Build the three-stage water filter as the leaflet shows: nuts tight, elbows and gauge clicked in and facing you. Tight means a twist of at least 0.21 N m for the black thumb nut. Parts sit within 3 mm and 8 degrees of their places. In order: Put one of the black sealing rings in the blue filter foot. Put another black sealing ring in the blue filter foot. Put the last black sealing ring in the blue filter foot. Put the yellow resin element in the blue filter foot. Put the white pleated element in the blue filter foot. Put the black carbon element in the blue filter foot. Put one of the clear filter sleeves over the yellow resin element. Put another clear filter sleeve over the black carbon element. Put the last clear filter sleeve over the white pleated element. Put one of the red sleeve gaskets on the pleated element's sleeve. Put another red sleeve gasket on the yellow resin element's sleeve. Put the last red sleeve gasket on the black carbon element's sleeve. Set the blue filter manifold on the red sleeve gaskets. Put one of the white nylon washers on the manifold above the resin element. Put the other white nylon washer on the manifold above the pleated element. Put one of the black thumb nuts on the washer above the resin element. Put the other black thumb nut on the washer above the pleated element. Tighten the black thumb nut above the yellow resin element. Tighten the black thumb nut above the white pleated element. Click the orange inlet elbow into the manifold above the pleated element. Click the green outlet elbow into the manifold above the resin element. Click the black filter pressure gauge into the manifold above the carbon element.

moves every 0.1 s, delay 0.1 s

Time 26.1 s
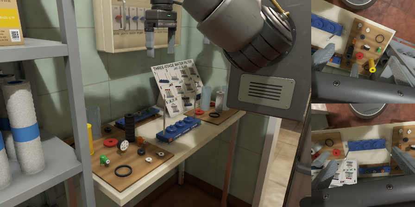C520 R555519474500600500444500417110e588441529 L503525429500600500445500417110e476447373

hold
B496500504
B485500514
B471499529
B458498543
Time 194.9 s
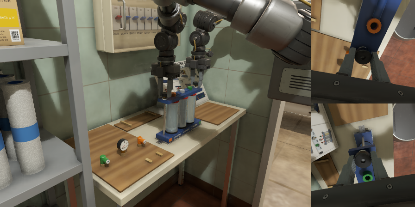C520 R550572514500600500562500422031e598481544 L509572468499600500568500426031e501471415

R500500499500557500500e501499501 L500502500500557499500
R500500499500556500500 L500502500500556499500
R500500499500557500500 L500502500500557499500
R500500499500554500500e501510505 L500502500500553500500
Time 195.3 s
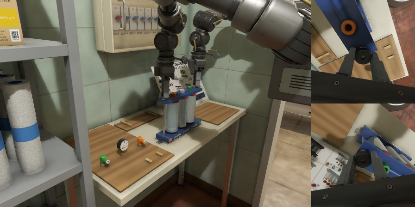C520 R550572514500600500488500401031e598483545 L509572468500600500496500400031e502469416

R500500499500535501500 L500502500500535500500
R500500499500515500500 L500502500499515500500
hold
hold
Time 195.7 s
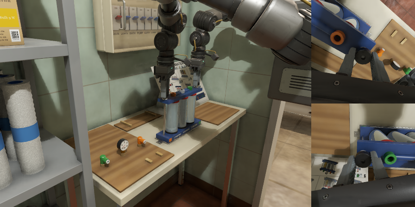C520 R550572514500600500457500410031e598484545 L509572468500600500466500406031e503468417

L500500500500500500500
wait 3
R500500499500499500514 L500500500500500500514
R500500499500499500510 L500500500500500500510
hold
hold
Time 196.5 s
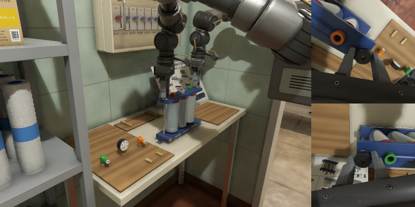C520 R550572513500600500458500409044e598484545 L509572468500600500466500406044e503468417

R500500500500498500500 L500500500500499500500
R500500501500481500500e501487496 L500501500500482500500
R500500501500459500500 L500501500500460500500
R500499500500445500500e501482493 L500501500500445500500
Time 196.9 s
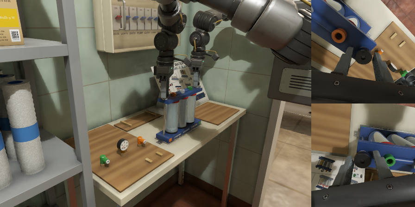C520 R550572514500600500483500401041e598481544 L509572468500600500490500400041e502469416

R501500499500441500500 L500500499500441500500
R500499500500441500500 L500500500500442500500
R500500501500441500500 L500500500500442500500
R500499500500441500500 L500500500500442501500e497507499
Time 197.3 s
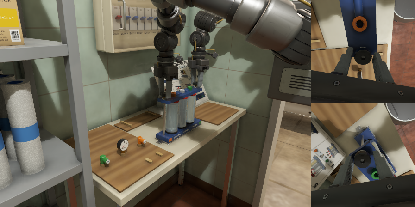C520 R550572514500600500561500421041e598476542 L509572468500600500566500425041e499473415

R501500500500441500500 L501500500499442501500
R500499500500440500500 L501500500500442500500
R500500500500440500500 L500500500500441500500
R500500500500441500500e500488491 L500500499500442500500e496507498
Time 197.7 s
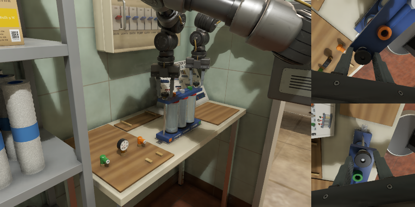C520 R550572514500600500600500492041e598473539 L509572468500600499600500498041e498477414

R500500500500441501500 L500500500500442500500
R500499500500441501500 L500500500500442501500
R501499500500441500500e499488490 L501500500500441501500
R501500500501441500500 L500499500500441500500
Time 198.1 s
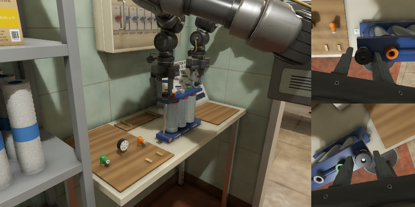C520 R550572514500600500572500569041e598468536 L509572468500600500569500572041e496480413

R500500500500441500500e500498499 L500500500500442500500e499504500
R500500499500440500500 L500500500500442500500e502496502
R500500500500441500500e501503503 L500500500499442500500
R500500501500441501500 L501499501500441500500
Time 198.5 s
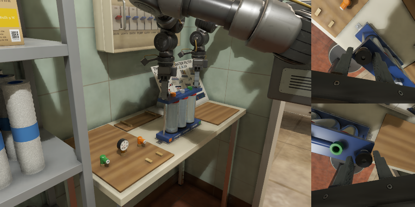C520 R550572513500600500498500600041e598466535 L509572468500600500495500600041e496480413

R500500500500441500500e500501501 L501500500500442500500e500502500
R500500500500441500500e500500500 L499500499500442501500e502494502
R500500499500441500500e500501501 L499499499500442501500
R501500500500441500500e500501501 L501499500500441500500
